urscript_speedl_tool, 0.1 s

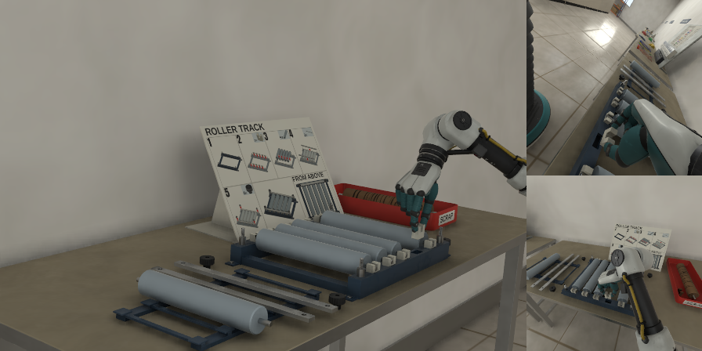R 366 429 1703, 0 100 0, -61 0 -79, 13, tips 14 27 124, 15 65 125, 7 45 63, -10 43 56, -22 42 51. Base. Camera 532, 1 19 98, 100 -5 0

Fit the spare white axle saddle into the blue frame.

speedl(in_tool([-0.002, 0.001, 0.024, 0.00, 0.00, 0.00]), a=5)
rq_move(255)
set_thumb([0.000, 0.000, 0.000])
set_index([0.000, 0.000, 0.000])
set_middle([0.000, 0.000, 0.000])
set_ring([0.000, 0.000, 0.000])
set_little([0.000, 0.000, 0.000])
set_base([0.000, 0.000, 0.00])
